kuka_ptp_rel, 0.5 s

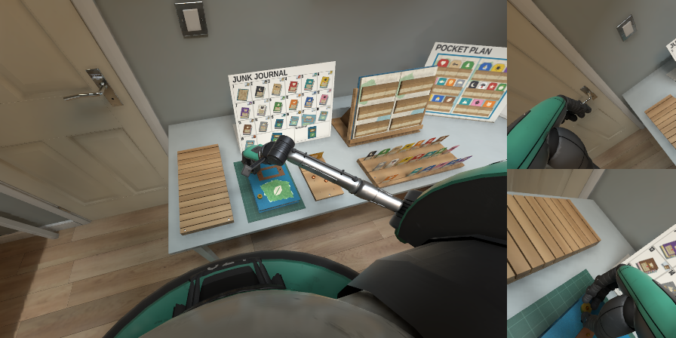R joints 19 37 -44 106 25 -57 24, 448 -109 20, -1 0 -100, 91 41 -1, 9, tips 14 35 124, 24 60 125, 6 58 124, -10 42 56, -22 42 51. L joints 103 70 -58 116 86 -101 43, 406 273 507, 0 0 -100, -100 0 0, 96, tips 15 12 123, 21 -106 124, 4 -106 125, -13 -107 122, -28 -104 102. Torso joints 360. Base. Head -14 54. Camera 82 -19 580, 54 -14 -83, -25 -97 1

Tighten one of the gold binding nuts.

R: PTP_REL {A1 -3.86, A2 -21.96, A3 3.92, A4 -5.93, A5 -37.18, A6 -31.00, A7 44.00}
R: GRIP(0.0)
R: SET_thumb({thumb_x 1.3, thumb_y 2.7, thumb_z -0.1})
R: SET_middle({middle_x -0.1, middle_y -1.0, middle_z 0.3})
L: PTP_REL {A1 0.15, A2 -0.32, A3 -0.02, A4 -0.16, A5 -0.06, A6 -0.20, A7 0.09}
